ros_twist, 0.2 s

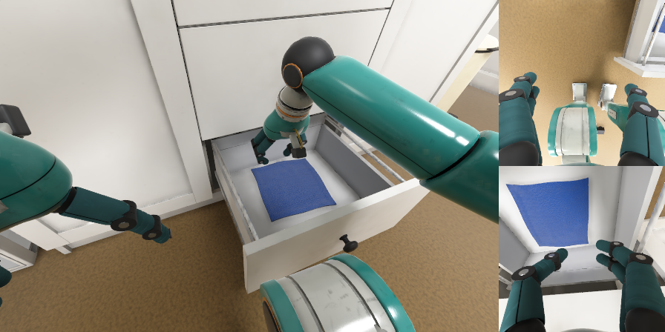R 482 -227 290, 28 -3 -96, 11 99 0, 42, tips 0 -30 145, 12 29 146, -12 30 146. L 298 95 415, 0 0 -100, -1 -100 0, 126, tips 0 75 145, 12 -74 147, -12 -74 147. Camera 164 -30 625, 65 -26 -72, -37 -93 0

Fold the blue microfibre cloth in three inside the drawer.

right_twist: {linear: {x: 0.040, y: 0.013, z: -0.226}, angular: {x: 0.07, y: 0.48, z: 0.00}}
right_gripper: {position: 0.042}
right_thumb: {thumb_x: 0.000, thumb_y: 0.000, thumb_z: 0.000}
right_index: {index_x: 0.000, index_y: 0.000, index_z: 0.000}
right_middle: {middle_x: 0.000, middle_y: 0.000, middle_z: 0.000}
left_twist: {linear: {x: 0.000, y: 0.000, z: 0.000}, angular: {x: 0.00, y: 0.00, z: 0.00}}
left_gripper: {position: 0.126}
left_thumb: {thumb_x: 0.000, thumb_y: 0.000, thumb_z: 0.000}
left_index: {index_x: 0.000, index_y: 0.000, index_z: 0.000}
left_middle: {middle_x: 0.000, middle_y: 0.000, middle_z: 0.000}
